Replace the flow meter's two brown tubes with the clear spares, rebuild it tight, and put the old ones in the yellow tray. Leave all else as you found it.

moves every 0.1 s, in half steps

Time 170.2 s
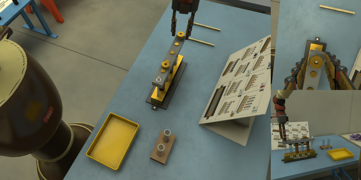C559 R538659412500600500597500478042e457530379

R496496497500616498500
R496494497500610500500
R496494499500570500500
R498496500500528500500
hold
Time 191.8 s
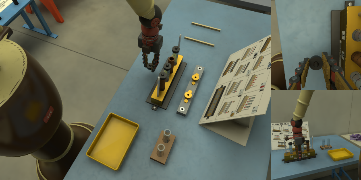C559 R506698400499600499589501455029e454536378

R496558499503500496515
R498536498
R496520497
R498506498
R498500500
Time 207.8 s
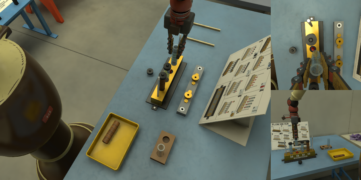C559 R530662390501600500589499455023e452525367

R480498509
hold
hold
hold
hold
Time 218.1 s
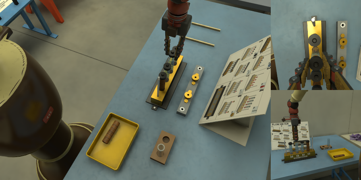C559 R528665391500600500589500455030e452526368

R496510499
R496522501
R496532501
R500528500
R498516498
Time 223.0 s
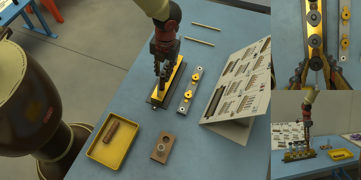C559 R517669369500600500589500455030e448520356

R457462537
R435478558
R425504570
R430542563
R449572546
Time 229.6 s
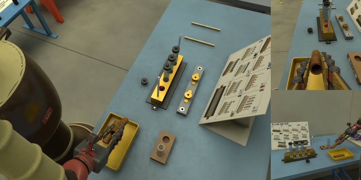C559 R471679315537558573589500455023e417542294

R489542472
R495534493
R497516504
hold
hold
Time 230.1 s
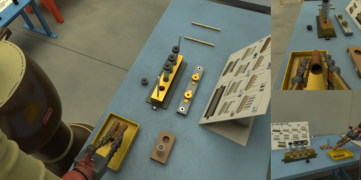C559 R470686311539554575589500454023e417551288

hold
hold
R500498502
R501498504
R501498506
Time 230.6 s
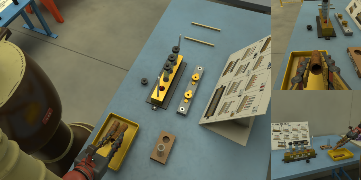C559 R470686312538554575589500454023e417551288

hold
hold
hold
R500516502500498500500
R500536502
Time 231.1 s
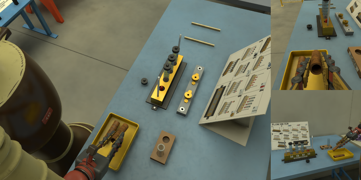C559 R470688312537554576589500455023e418552288

R500546502
R500542500498500500515
R498530500
R498518502
R498506502
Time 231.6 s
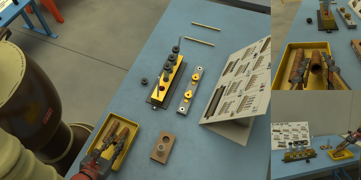C559 R471697312537554576590500456024e420561286

hold
R500496502500500500500
hold
hold
R498498502
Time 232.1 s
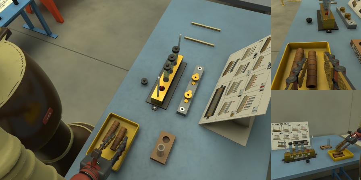C559 R471697312537554576590500456038e420561286

hold
hold
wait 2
R497496504
hold
hold
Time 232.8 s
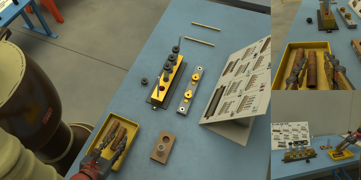C559 R470697312537554576590500456038e420561286

hold
R500472502489500504500
R502444500478500510508
R515424497467500514500
R523422498464500518500
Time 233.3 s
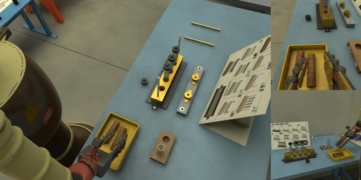C559 R472687311533568565589500455039e419546293

R538420492464500518500
R543424489464498518500e500410567
R551434487464498518500
R555444485464500518500
R564462485464500518500
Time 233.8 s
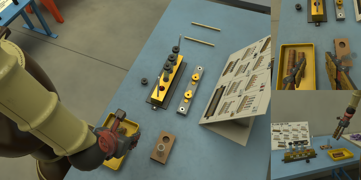C559 R483672308521588542589500455046e420523309

R570474484464500518500
R576486483464500518500
R581494480464500518500
R583500480462500518500
R576506481465500516500
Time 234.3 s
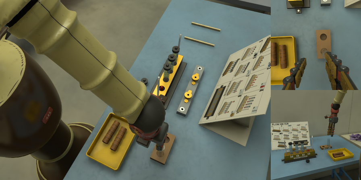C559 R505669303503600509589501455046e436519318

R553520487476500510500
R526532490487500504500
R503524494
hold
hold
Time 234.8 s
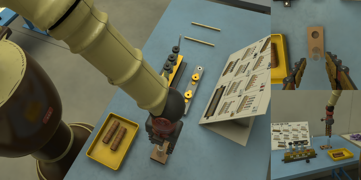C559 R511674301500600500589500455046e444525320

R496498499
hold
hold
R498498498
R499498496
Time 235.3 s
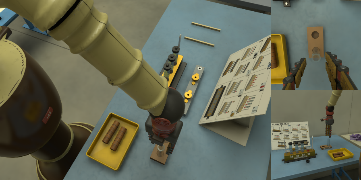C559 R511675301500600500589500455046e444526320

hold
hold
hold
R496514499
R498532500
R496552499
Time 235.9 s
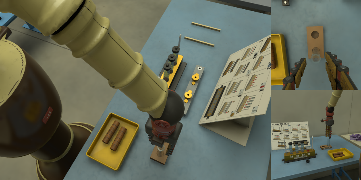C559 R511678301500600500589500455046e446528320

R498558500498498500472
R496556499
R498542500
R496520499
R496504499
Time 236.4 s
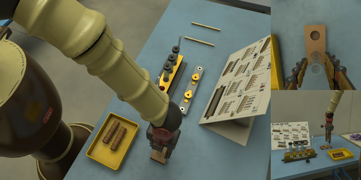C559 R511691301499600500590501456036e450537319

hold
hold
hold
hold
R498496500500500500493
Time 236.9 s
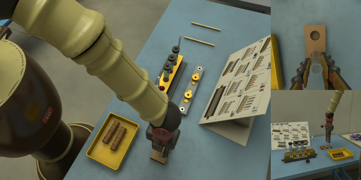C559 R511691301500600500590500456024e450537319

R498492500500500500504
R498472500
R498444498
R498418500
R497406504
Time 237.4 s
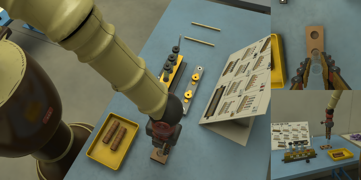C559 R511681301500600499590499456024e447530320

R506404521e478454519
R519414542e485466528
R531440566502500502500
R540464584
R542484593
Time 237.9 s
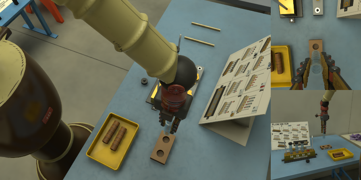C559 R519663316499600499590500456024e443521328

R544492595
R542492595
R542492593
R542492593
R540494594502502498500
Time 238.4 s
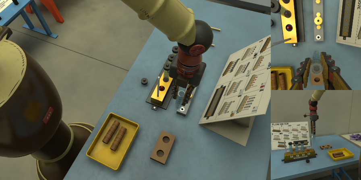C559 R531662341499600499590500456024e449524340

R534496595
R520494595
R481494586
R444494573
R421494555
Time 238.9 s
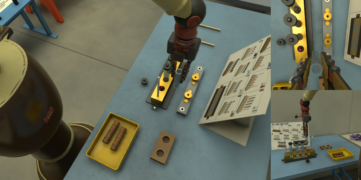C559 R530662362500600499589500455024e449524352

R422494541
R438496528
R460498517
R480500509
hold
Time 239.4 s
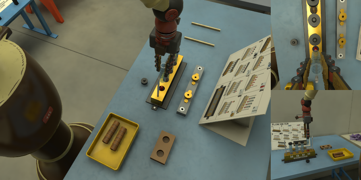C559 R517662369500600500589500455024e443519356

hold
hold
hold
hold
R496494499
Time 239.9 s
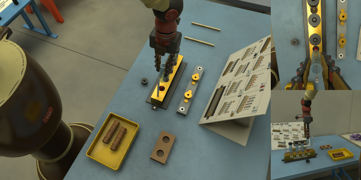C559 R517662369500600500589500455024e442519356

R496492499
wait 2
R496496497
hold
R496510497
R498536500
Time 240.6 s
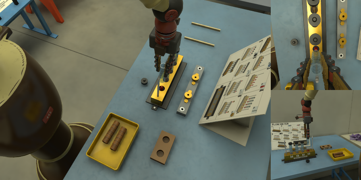C559 R517662369500600500589500455024e442519356

R498558500
R500562500
R498550498
R496536497
R494524497
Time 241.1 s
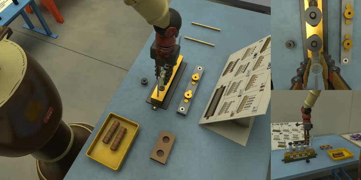C559 R517677369499600500589500455024e448528357

R494524499
R496518499
hold
hold
hold
hold
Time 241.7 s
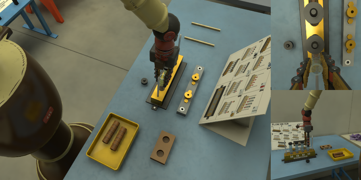C559 R517681369500600500589500455024e449531357

R498496498500500500520
hold
hold
hold
R496496499
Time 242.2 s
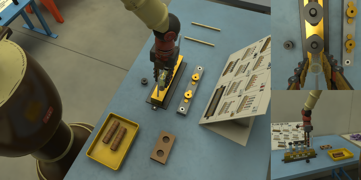C559 R517681369500600500589500455032e450531357

hold
hold
hold
R498490500
R498474500
R498454498
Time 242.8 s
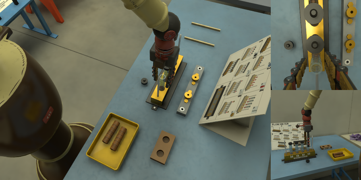C559 R517679369500600500589500455044e449529357

R496434497
R486430508
R465440526
R443464545
R431486557
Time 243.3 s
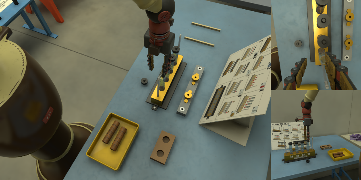C559 R511665374500600500589500455044e441518358

R429512558
R436540552
R453564536
R475584518
R493592505
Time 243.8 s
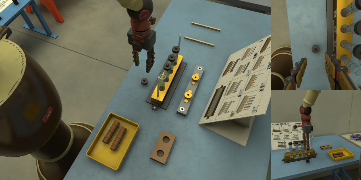C559 R498677386500600499589500455044e439523366

R496592499
R496578497
R496556497
R496534497
R498512500
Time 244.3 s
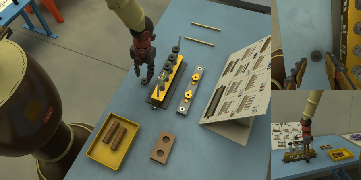C559 R498695386499600500589501455044e447536369

hold
hold
hold
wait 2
R500496498
hold
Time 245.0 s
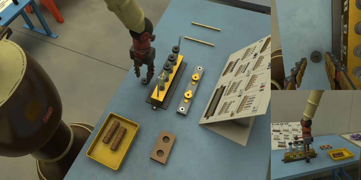C559 R498697386500600500589500455044e447537369

hold
hold
R498510500
R498524500500500498479
R496542499
R498546500
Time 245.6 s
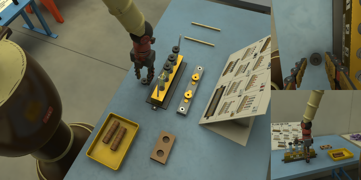C559 R498702386500600500589500455044e448541369

R496530499
R498508500
hold
hold
hold
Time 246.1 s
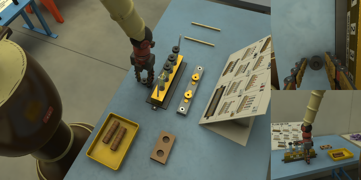C559 R498706386501600500589500455043e450544370

hold
hold
hold
R498474498
R498448498500500500492
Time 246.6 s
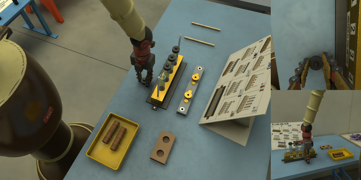C559 R498705386500600500589500455030e449543370

R498420500
R496404499
R498394500
R500392498
R503394494
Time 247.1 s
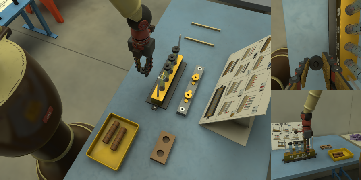C559 R498682386501600500589499455029e441525367

R512398488
R532420469
R554446449
R566476437
R570492437
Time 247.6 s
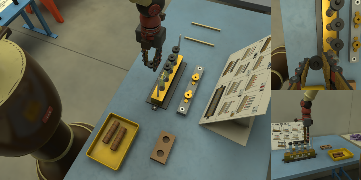C559 R508665377500600500589500455029e440517360

R556500449
R537498464
R513494482
Re500522498
R496496499
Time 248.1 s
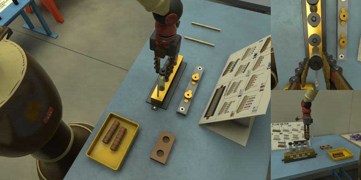C559 R517665369500600500589500455029e444520356

hold
R500500498
R500510498
R496522497
R494530497
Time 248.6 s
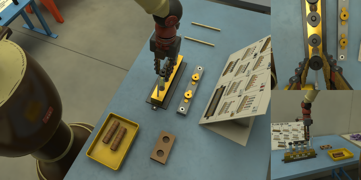C559 R517668369500600500589500455029e445522356

R494528497
R496516499
Re506520499
hold
hold
